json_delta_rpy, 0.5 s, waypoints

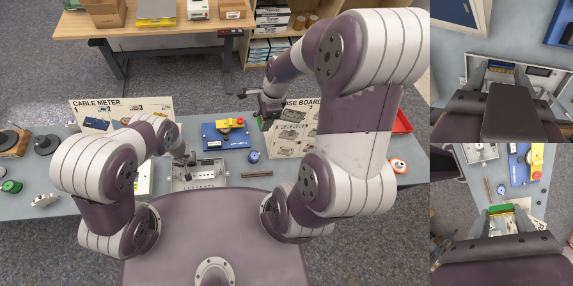R 377 -200 333, 0 0 -100, 100 2 0, 53. L 362 95 32, 17 0 -99, 0 -100 0, 64. Base. Camera 6 -6 909, 46 -4 -89, -8 -100 0

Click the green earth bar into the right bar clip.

{"right": {"position": {"x": -6.2, "y": 60.2, "z": -78.6}, "rotation": {"roll": -1.8, "pitch": -2.6, "yaw": 28.7}, "grip": 0.46}, "left": {"position": {"x": -0.7, "y": 56.1, "z": 76.6}, "rotation": {"roll": 0.4, "pitch": 5.0, "yaw": 0.5}}, "base": {"forward": -0.1, "left": 0.1, "turn_left": 0.0}}
